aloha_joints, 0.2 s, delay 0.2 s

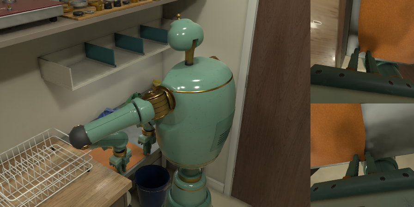R joints 37 6 -85 104 72 -117 -51, 243 58 875, 4 7 -100, 0 -100 -7, 19. L joints 73 62 -124 130 60 -66 -77, 245 255 875, 4 -7 -100, 0 -100 7, 18. Torso joints 437. Base. Camera -634 1103 1919, 54 -69 -48, -79 -61 -1
[1.268, 1.083, -2.166, 2.267, 1.043, -1.147, -1.348, 0.17, 0.653, 0.106, -1.477, 1.808, 1.258, -2.035, -0.893, 0.17, 0.437, 0.000, 0.000, 0.000]

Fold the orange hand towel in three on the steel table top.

[1.261, 1.065, -2.162, 2.267, 1.039, -1.158, -1.325, 0.09, 0.654, 0.092, -1.479, 1.792, 1.255, -2.030, -0.896, 0.08, 0.436, 0.000, 0.000, 0.000]
